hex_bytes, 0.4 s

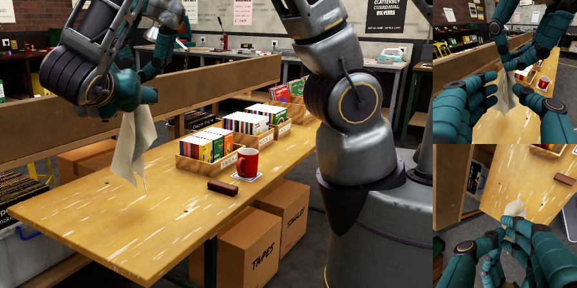R -215 153 1020, -34 94 5, 93 34 -14, 0, tips 0 -12 231, 37 1 232, 0 12 237, -37 1 232. L -232 204 930, 0 31 95, 100 0 0, 37, tips 0 34 232, 37 -31 235, 0 -32 235, -37 -32 234. Camera 580, 0 33 94, 100 -1 0

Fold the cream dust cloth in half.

7FF800800800800800FF88008008008008008008008008008008008008008007FF800800800E2B8007B87FF80084B80080084B80080083B7FF
